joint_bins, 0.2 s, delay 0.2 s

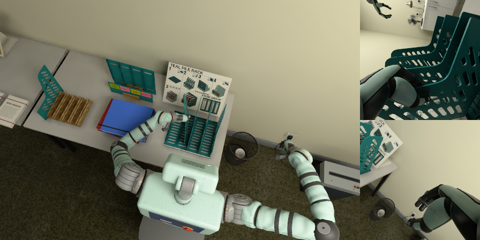R joints 38 126 -39 123 112 -45 41, 394 -420 384, 0 0 -100, 100 0 0, 27, tips 12 20 105, 18 59 105, 3 59 105. L joints 31 37 -31 99 -129 48 108, 535 100 174, 60 -16 -79, -9 96 -27, 2, tips 13 -28 105, 18 -43 106, 3 -42 106. Torso joints 300. Base. Camera -137 20 1523, 43 7 -90, 27 -96 5

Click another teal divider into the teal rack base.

128 128 128 128 128 128 128 84 128 128 128 128 128 128 128 128 128 138 133 125 125 136 140 123 0 128 126 128 128 130 127 128 130 128 128 128 128 128
